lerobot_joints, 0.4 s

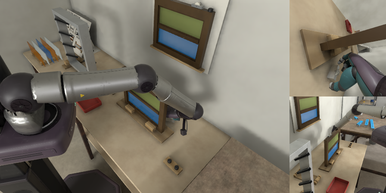R joints -7 95 0 39 -134 -72 1, 602 204 30, 24 43 -87, -87 50 0, 46, tips 15 5 125, 15 88 125, 6 44 74, -10 40 66, -22 39 60. Torso joints 819. Camera 316 -446 845, 15 72 -68, 98 -20 0
{"j1.pos": -6.7, "j2.pos": 95.1, "j3.pos": -0.3, "j4.pos": 39.3, "j5.pos": -134.4, "j6.pos": -72.4, "j7.pos": 1.4, "grip.pos": 48, "thumb_x.pos": 14.6, "thumb_y.pos": 5.4, "thumb_z.pos": 124.7, "index_x.pos": 14.7, "index_y.pos": 88.2, "index_z.pos": 125.3, "middle_x.pos": 6.5, "middle_y.pos": 43.8, "middle_z.pos": 74.5, "ring_x.pos": -9.9, "ring_y.pos": 40.2, "ring_z.pos": 66.2, "little_x.pos": -21.6, "little_y.pos": 39.3, "little_z.pos": 59.6, "t1.pos": 819.5}

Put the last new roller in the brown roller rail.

{"j1.pos": -6.7, "j2.pos": 95.2, "j3.pos": -0.3, "j4.pos": 39.1, "j5.pos": -134.4, "j6.pos": -72.4, "j7.pos": 1.5, "grip.pos": 42, "thumb_x.pos": 14.6, "thumb_y.pos": 8.4, "thumb_z.pos": 124.7, "index_x.pos": 14.7, "index_y.pos": 83.2, "index_z.pos": 125.3, "middle_x.pos": 6.5, "middle_y.pos": 43.8, "middle_z.pos": 74.2, "ring_x.pos": -9.9, "ring_y.pos": 40.1, "ring_z.pos": 66.3, "little_x.pos": -21.4, "little_y.pos": 39.4, "little_z.pos": 59.6, "t1.pos": 819.5}
